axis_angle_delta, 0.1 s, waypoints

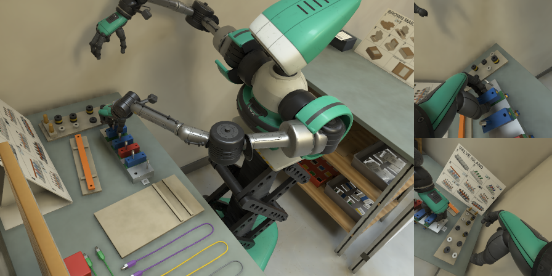R 451 -429 1122, 2 1 -100, 99 11 2, 79, tips 15 0 124, 24 94 125, 6 94 126, -10 41 66, -21 39 59. L 494 -256 922, 1 0 -100, -12 99 -1, 19, tips 15 -30 124, 23 -64 125, 6 -64 125, -10 -43 56, -22 -42 51. Base. Camera 800 638 1801, -46 -57 -68, -85 50 16

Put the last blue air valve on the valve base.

right position: 0.0 0.1 0.0; rotation: -0.52 0.01 0.85 0.2; gripper: 7.9; thumb: 0.0 0.0 0.0; index: 0.0 0.0 0.0; middle: 0.0 0.0 0.0; ring: 0.0 0.0 -0.1; little: 0.0 0.0 -0.1
left position: 0.0 0.0 -1.3; gripper: 0.5; thumb: 0.0 -1.3 -0.4; index: -0.1 0.6 -0.2; middle: 0.0 0.7 -0.2; ring: 0.0 0.1 0.0; little: 0.0 0.0 0.0
base: 0.0 0.0 0.0
